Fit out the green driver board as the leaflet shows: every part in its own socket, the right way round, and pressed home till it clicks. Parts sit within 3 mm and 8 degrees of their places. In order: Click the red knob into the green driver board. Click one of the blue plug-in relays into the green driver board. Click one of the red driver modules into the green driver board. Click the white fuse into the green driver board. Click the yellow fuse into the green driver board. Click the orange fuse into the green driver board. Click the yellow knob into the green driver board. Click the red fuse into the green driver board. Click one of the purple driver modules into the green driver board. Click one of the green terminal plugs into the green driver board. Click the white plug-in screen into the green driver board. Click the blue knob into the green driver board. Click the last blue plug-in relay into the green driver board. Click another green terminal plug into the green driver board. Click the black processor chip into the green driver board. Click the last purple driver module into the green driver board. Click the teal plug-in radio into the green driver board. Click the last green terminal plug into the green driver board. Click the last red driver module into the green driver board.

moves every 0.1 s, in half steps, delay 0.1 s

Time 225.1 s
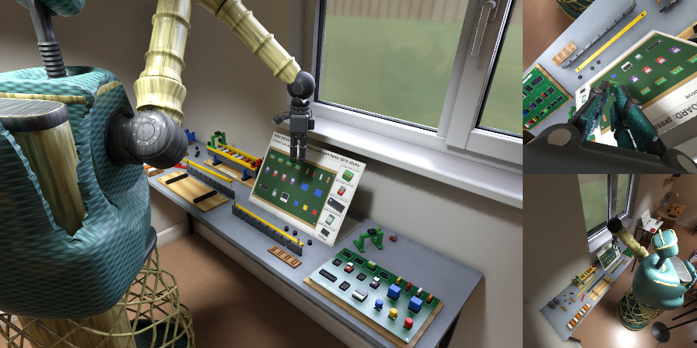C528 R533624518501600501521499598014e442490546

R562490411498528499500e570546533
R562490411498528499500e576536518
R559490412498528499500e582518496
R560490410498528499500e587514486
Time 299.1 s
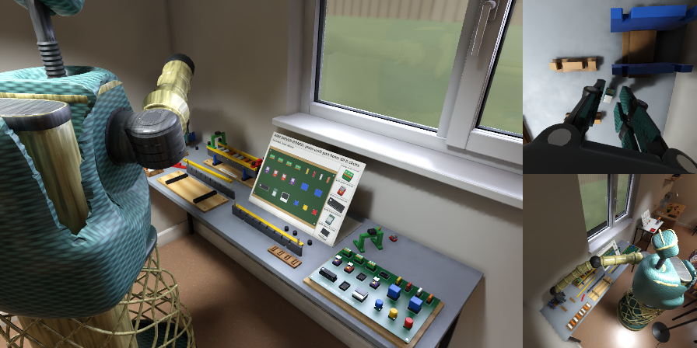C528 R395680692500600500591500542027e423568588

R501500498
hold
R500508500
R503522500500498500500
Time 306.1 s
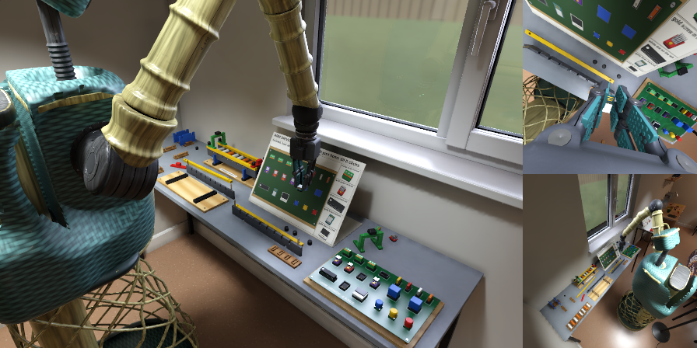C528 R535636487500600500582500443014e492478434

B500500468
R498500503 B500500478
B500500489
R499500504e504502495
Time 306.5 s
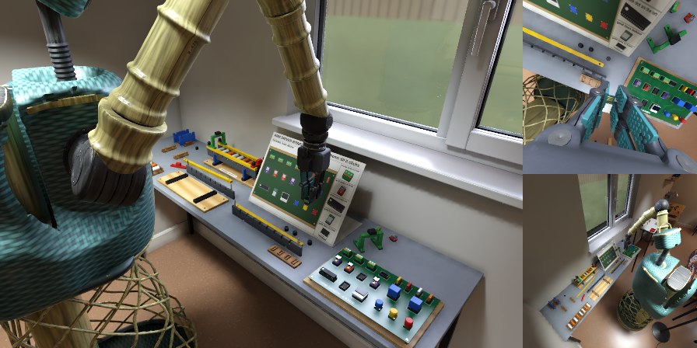C528 R537636474500600500577500436014e491478427

R499500504500498500500e505502494
hold
R500498500
hold
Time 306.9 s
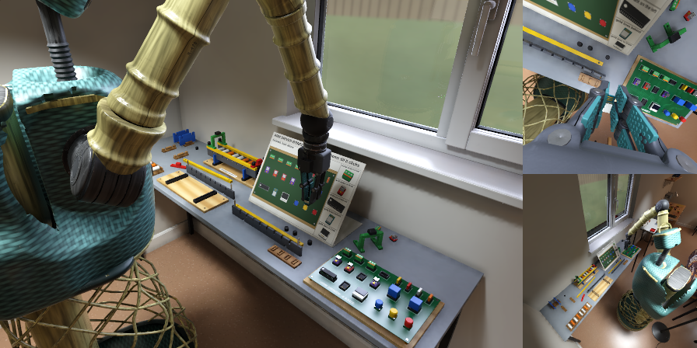C528 R537636473500600500577500437014e491478425

hold
R501502498
R509510484500502500500
R520520465
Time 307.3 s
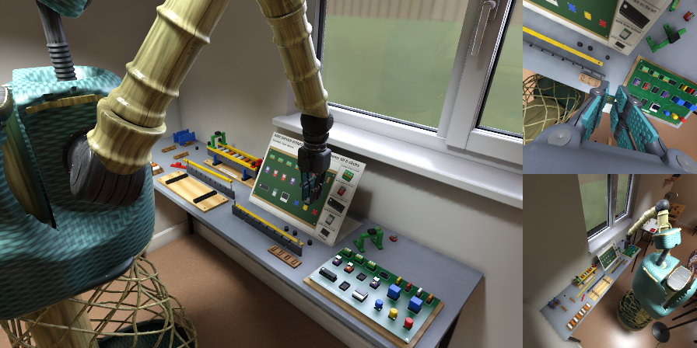C528 R537636473500600500577500437014e492478425

R533534445500504500500
R545544429500506500500
R548548424498508499500
R545546424498508499500
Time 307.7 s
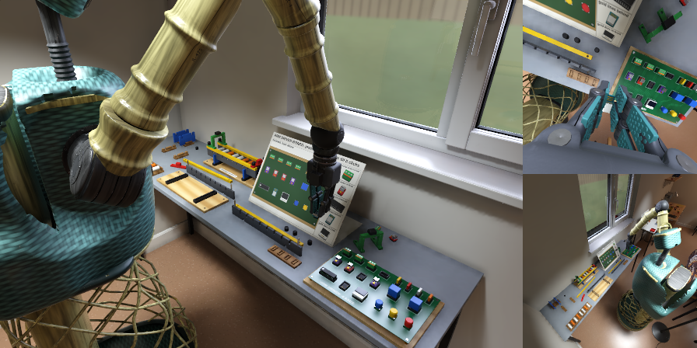C528 R544643462500600501575501434014e498482420

R545546424498506499500
R545548424500506497500
R545556429500506497500
R537562438498506499500
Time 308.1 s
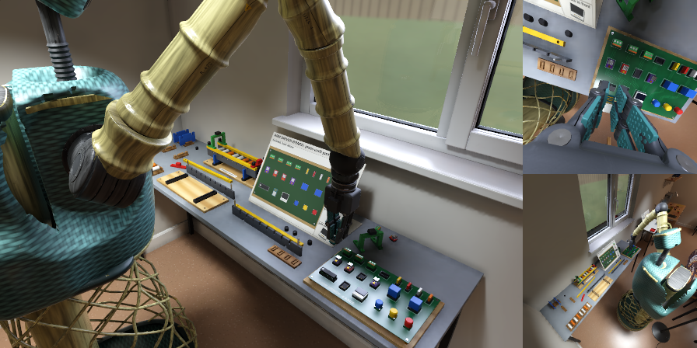C528 R554654445500600501572500430014e508490413

R525568459498504499500
R512568479
R506560492
R501548498
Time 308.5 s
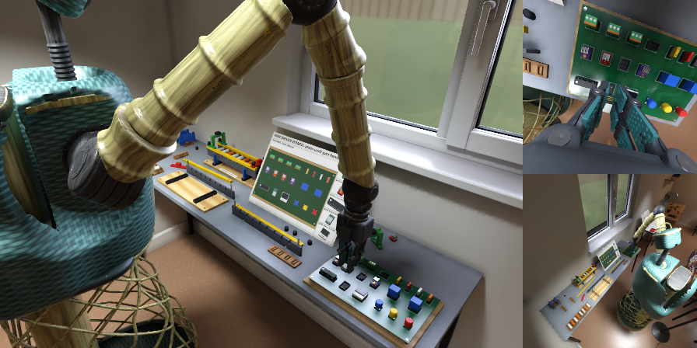C528 R561670435500600500570500428014e520503412

R498534499
R497524500
R499512502
R499506502
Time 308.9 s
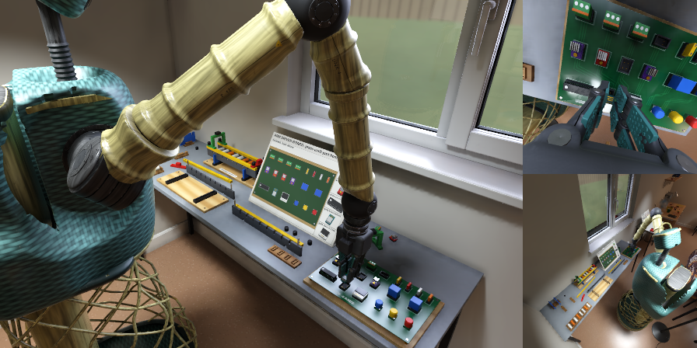C528 R561677435500600500570500428014e523507414

hold
hold
hold
R500512500500502500500
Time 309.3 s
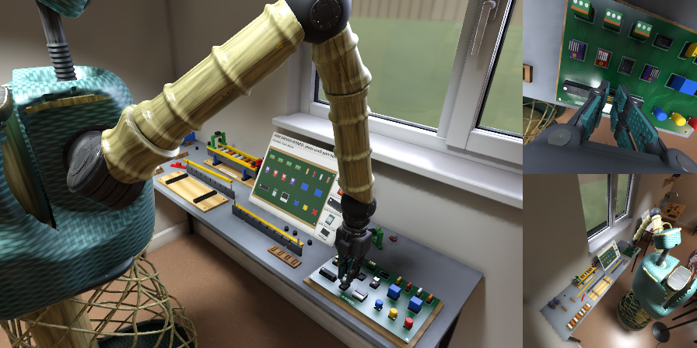C528 R561678435501600500570499428014e523507415

R500524500
R503520500
hold
R500500503
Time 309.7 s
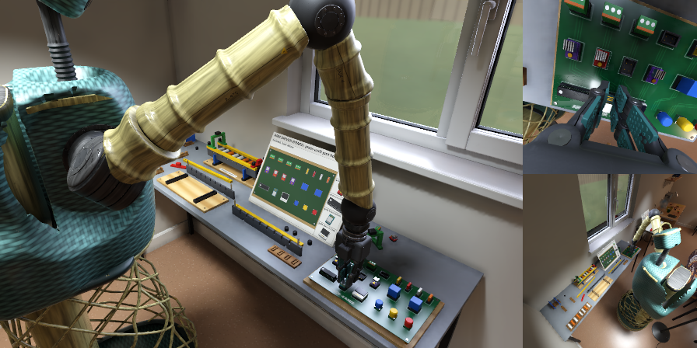C528 R561681435500600500569500428014e525510416

R499502504
R496502502
R496502499
R498506496
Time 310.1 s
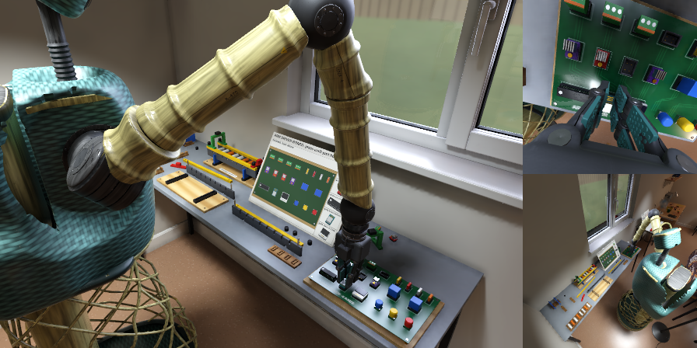C528 R561682435501600500569499428014e525510417

R500510497
R501516498
R500524500
hold
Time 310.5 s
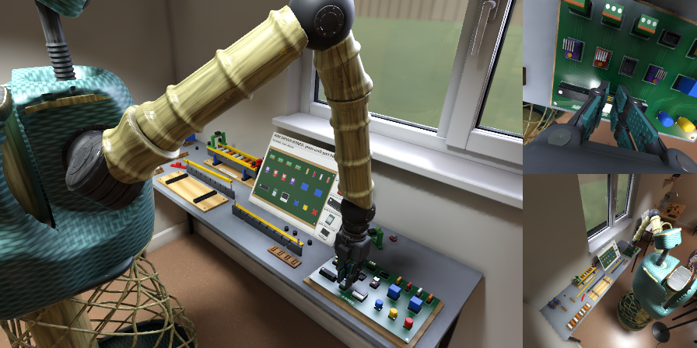C528 R561682435500600499569499428014e526511417

R500520500
R500508500
R500494500
R500492500
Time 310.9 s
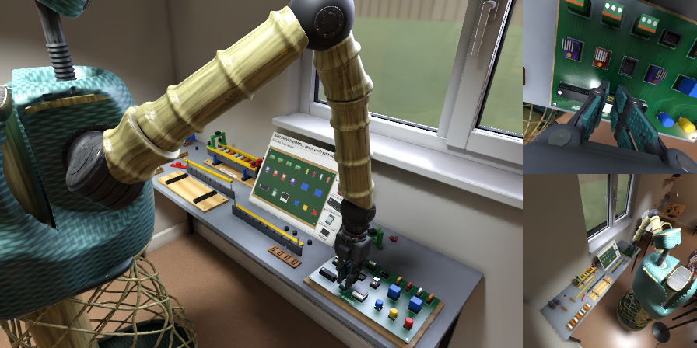C528 R561682435500600499569499428014e526511417

hold
hold
R500492500500500500512
hold
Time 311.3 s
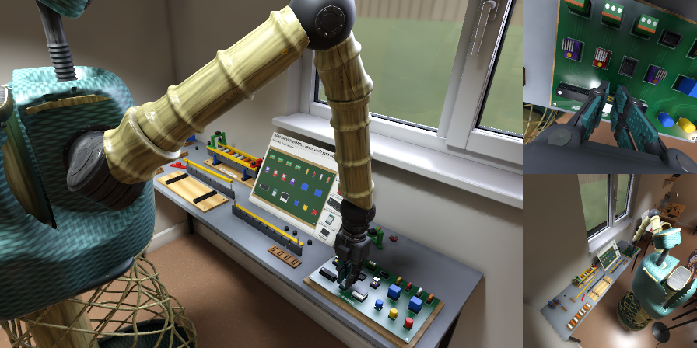C528 R561682435500600500569500428014e526511417

hold
hold
hold
hold
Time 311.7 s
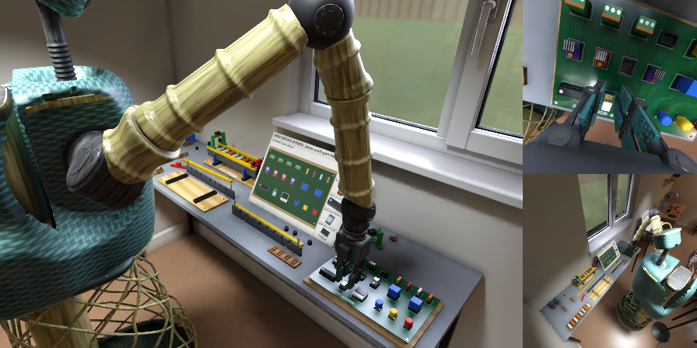C528 R561681435500600500569500428026e525510416

hold
R501478513
R506456526e480472490
R520440547502498497500e475466490
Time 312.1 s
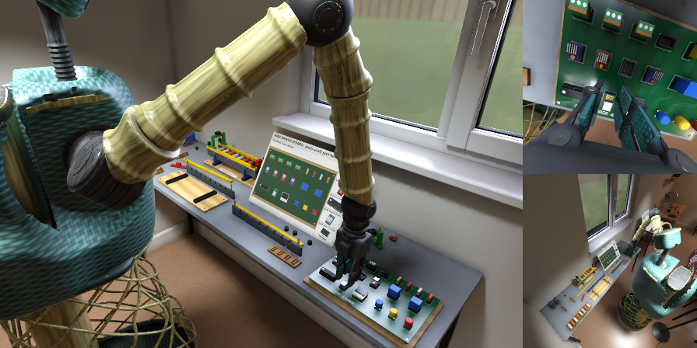C528 R561678437500600500569500428026e525509416

R535440565505496496500e480474497
R554454579506496495500e493492507
R561476586509496494500e506510512
R559480592510500493500e509512521
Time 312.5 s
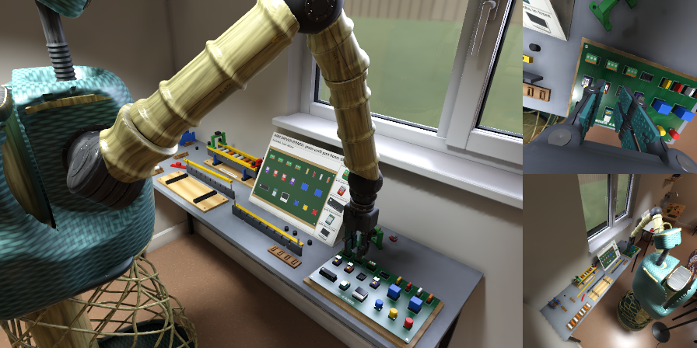C528 R570667451504600504571500429026e521504416

R552476595511504491500
R551484596511502488500
R552500595511498488500
R560514591513496489500
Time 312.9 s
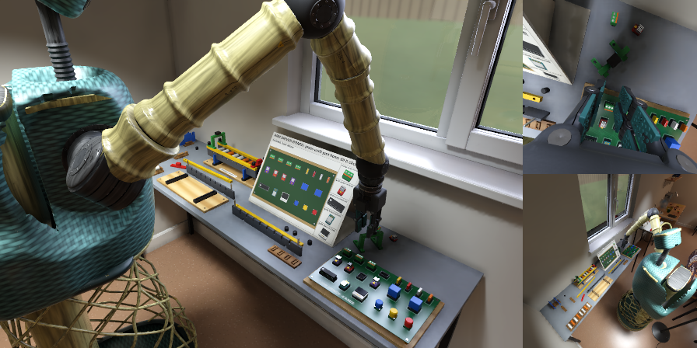C528 R582664472510599511570500429026e522507423

R566520590513494489500
R564526586511492488500
R559532582507492490500
R545546570505494494500
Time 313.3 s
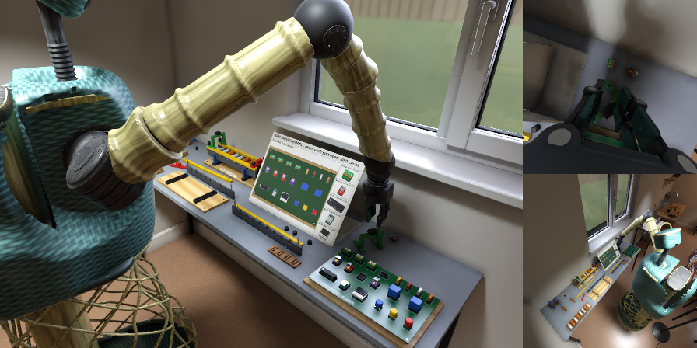C528 R596668491516597519574501433026e529517430

R531556552
R516548532
R507530517502500497500
R500512507
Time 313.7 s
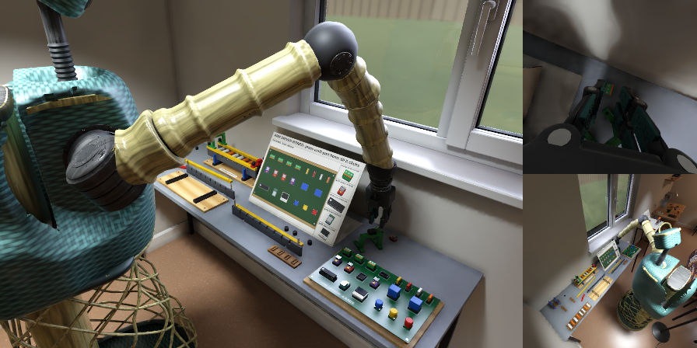C528 R602678501518596520575500434026e534529438

hold
R500500500
hold
hold
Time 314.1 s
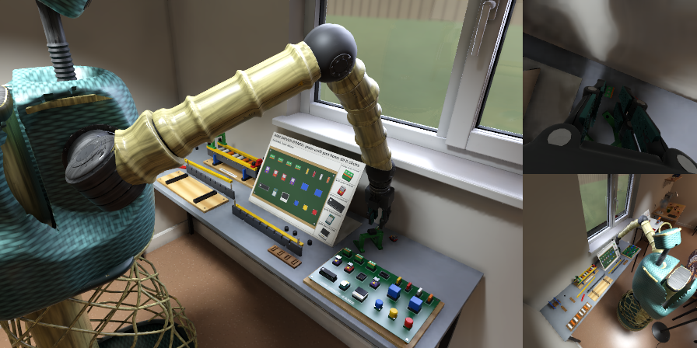C528 R602679502519596521575500434026e534531440

hold
hold
R500500497
hold
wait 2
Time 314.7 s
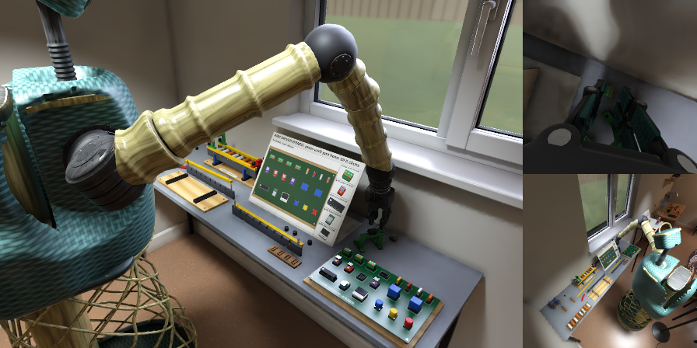C528 R602679501519596521575500434026e534531439

R502514504
R504530508
R504536508
R505530506
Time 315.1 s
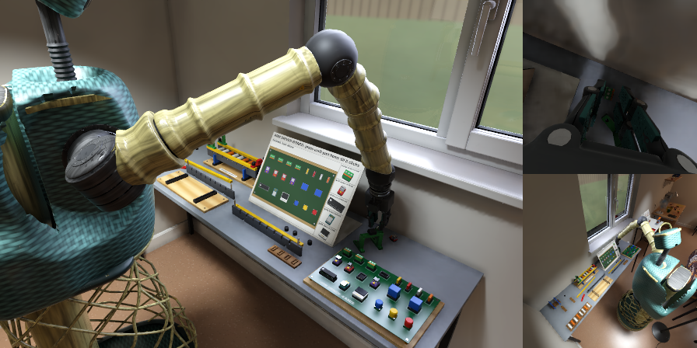C528 R603684502518596521575500434026e535533440

R504516505
R500508503
hold
hold
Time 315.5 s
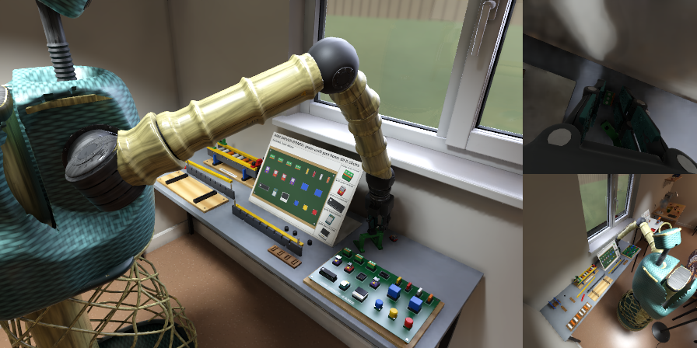C528 R603687503518596521575500434026e537537442

R500498500500500500474
hold
hold
hold
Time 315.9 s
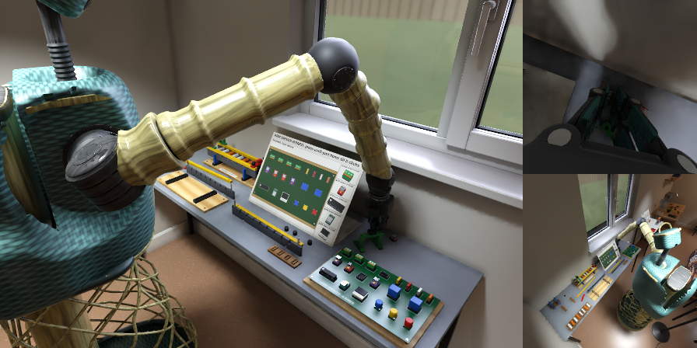C528 R603687503518596521575500434014e537537442

hold
hold
R495476494500502500500
R493452483499506502500
R489434465499522504500
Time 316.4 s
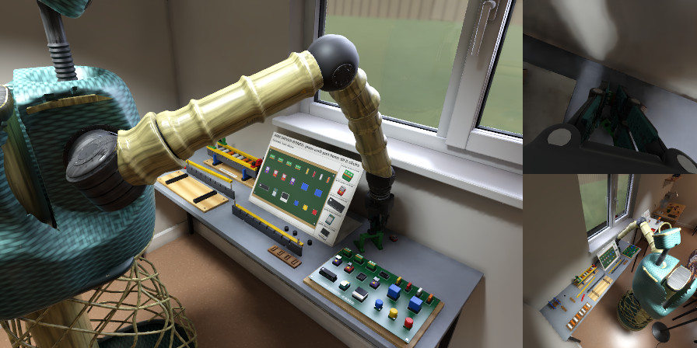C528 R603684502519596521574500433014e536536441

R489432447497542508500
R490446439496552509500
R489464433496558509500
R486474421495560506500e466456522
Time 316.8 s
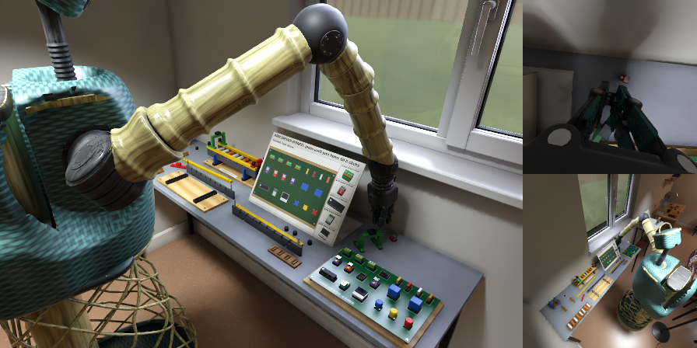C528 R601671490519597514550503413014e529522441

R483476411494560505500
R475486405492562504500
R470500412493562502500
R468514418494562501500
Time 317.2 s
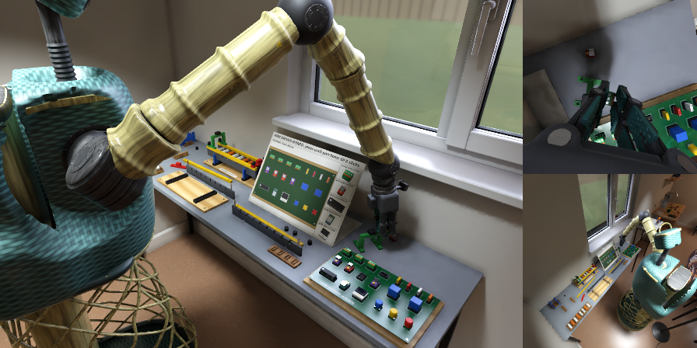C528 R596668471519598502506501400014e522513446

R470522422496562499500
R474520427495562496500
R479512430495560494500
R486502441496554492500
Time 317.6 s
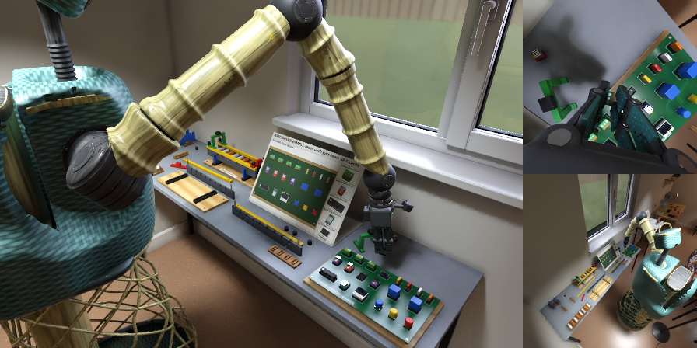C528 R591671454519598491460499408014e518512456

R492500450498548493500
R495506462499538494500
R499514474499528494500
R501518488498518496500
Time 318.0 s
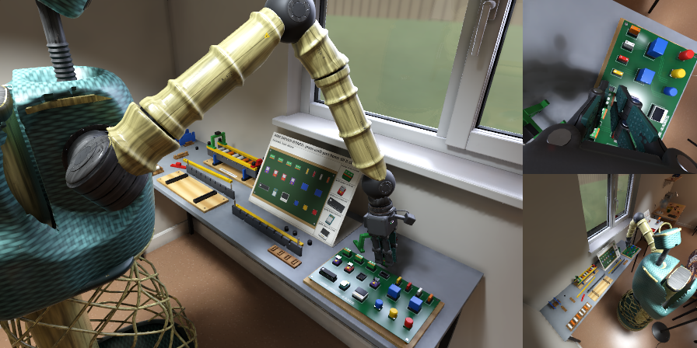C528 R589672444520597484432501426014e516514463

R503520500498510499500
R500516503
hold
R500500500
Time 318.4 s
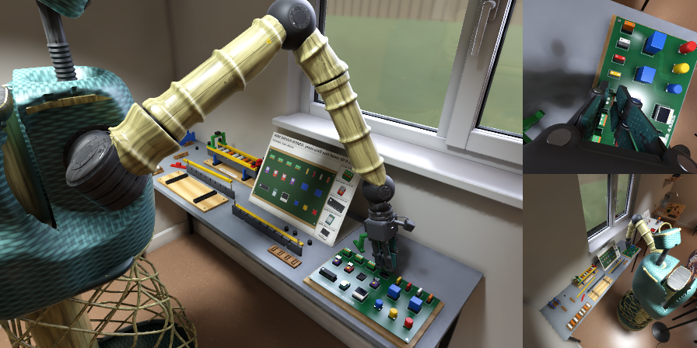C528 R590676443520596481428501431014e516518467

hold
R499500502
hold
hold
hold
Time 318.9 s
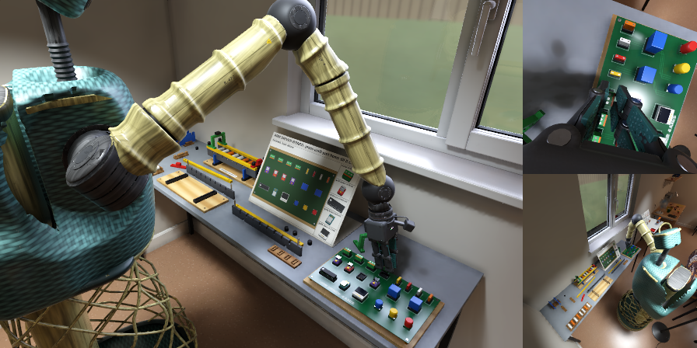C528 R590676444520596482428501431014e517518467

R500512500501500498500
R500524500
R502520501
R500508503
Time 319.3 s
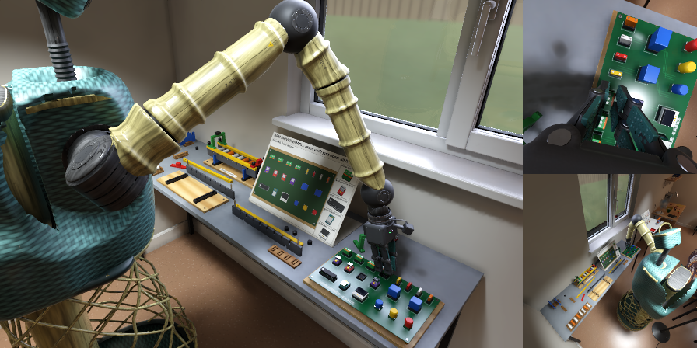C528 R590679443520596482428502431014e518520467

R499504502
R497504498
R499504494
R501502496
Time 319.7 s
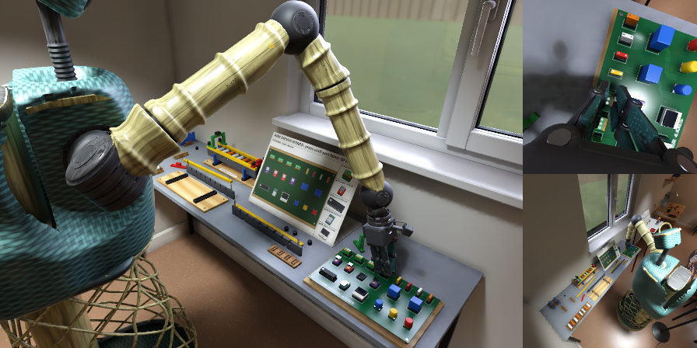C528 R590680443521596482428503431014e518521467

R504504498500500500500
R504510501
R503516500
R503522500
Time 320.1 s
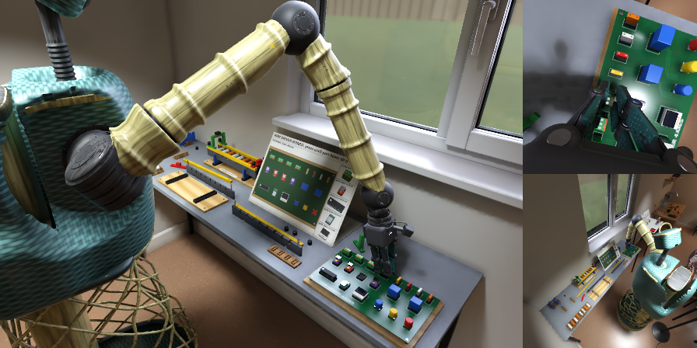C528 R590680443520596482428502431014e519521466

R501524498
R501520498
R501508498
R500496500
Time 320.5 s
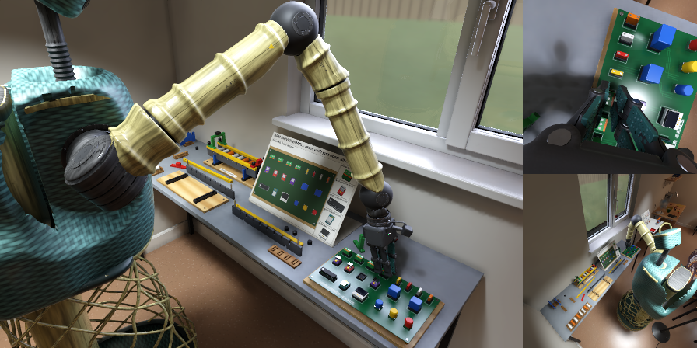C528 R590681444521596482428503431014e519522467

R500492500
hold
hold
R500492500500500500512
hold
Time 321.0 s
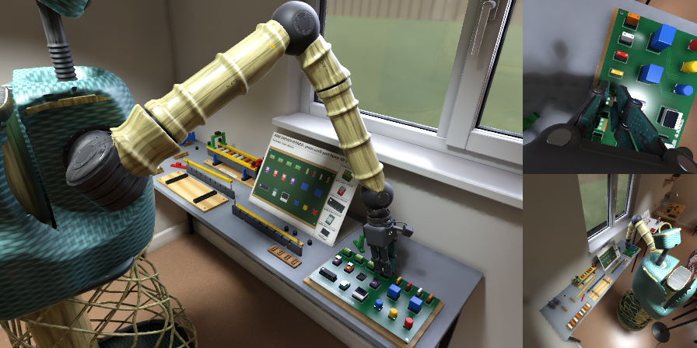C528 R590681444520596482428502431014e519521467

hold
hold
hold
hold
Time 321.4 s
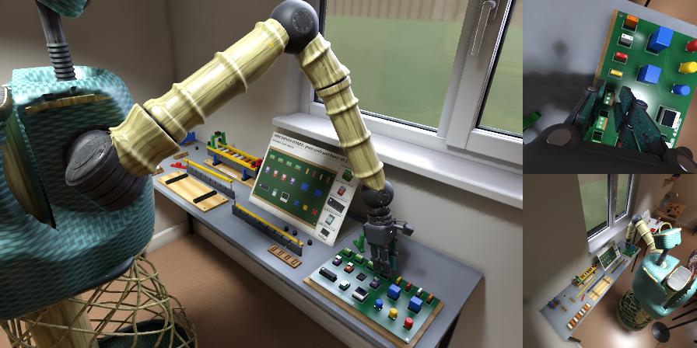C528 R590679443520596482428502431026e518520467

hold
hold
R506484512504502501500
R514468525512506504500
R524464542521512508500
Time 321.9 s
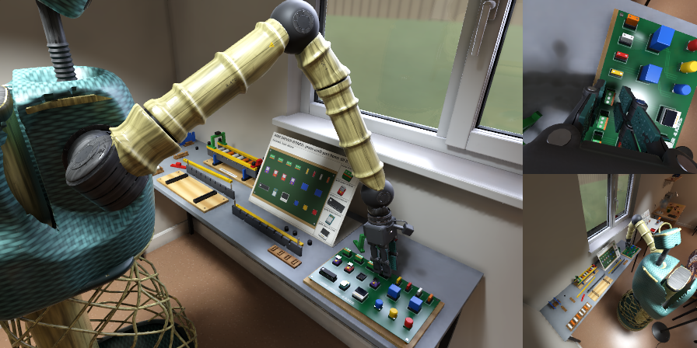C528 R590679444520597483428503431026e518519466

R529472556528516513496
R535482567531516515500
R536492573534514515500
R535500577534514515500
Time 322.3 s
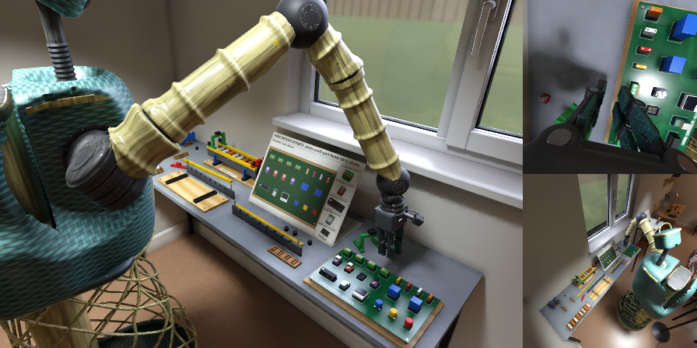C528 R596672456511599500420509440022e522516452

R534504579534514517500e545540424
R531508580533512519500e546550430
R531508577534512517500
R535508565534510517500
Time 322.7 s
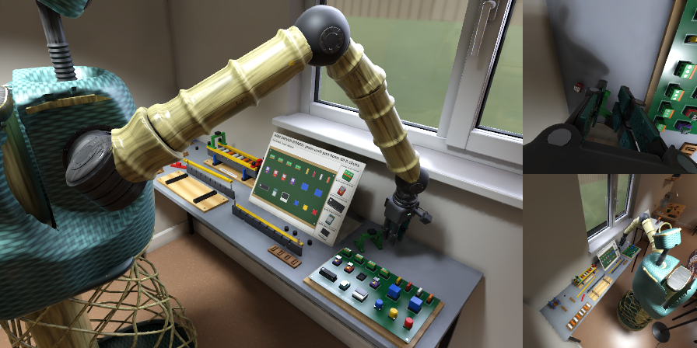C528 R604673473499597523414511451022e531524438

R539506548531508518500
R540508534530508517500
R538514523526506512500
R523516516517504507500
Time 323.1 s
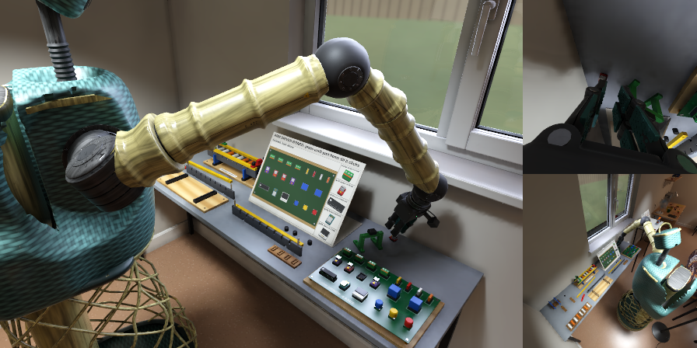C528 R612674484489589544409509459022e540538427

R508516513509502504500
R500510510
R499502504
hold
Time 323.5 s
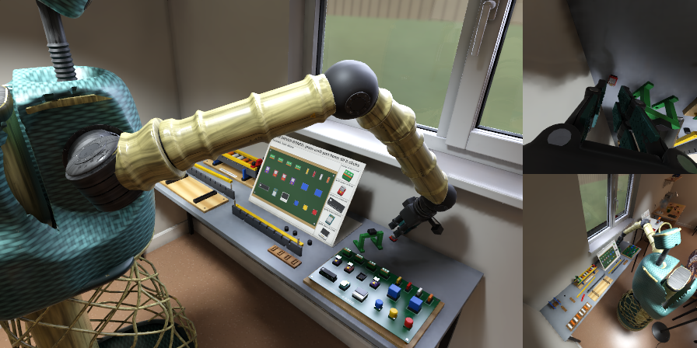C528 R615678487486585552408509461022e543546424

hold
hold
hold
R499500502
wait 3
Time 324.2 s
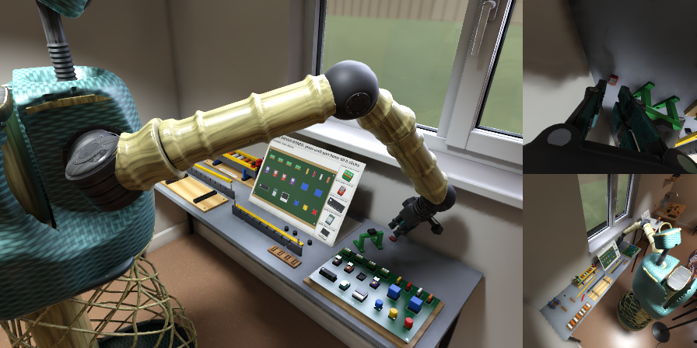C528 R615678487486584552408509461022e543546424

R496514509
R493528520
R494534522
R494528518
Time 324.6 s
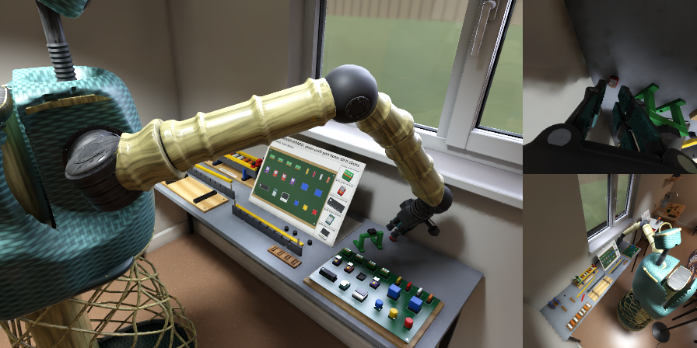C528 R614682490486584552408509461022e543548425

R496518509
R498508506
R499502504
hold
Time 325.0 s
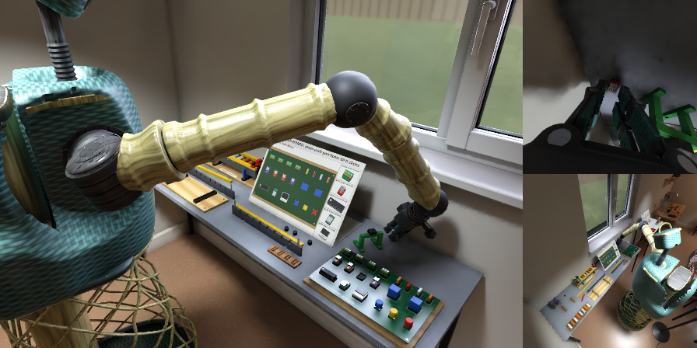C528 R614685492486584552408509461022e544551427

R498498499501500498478
hold
hold
hold
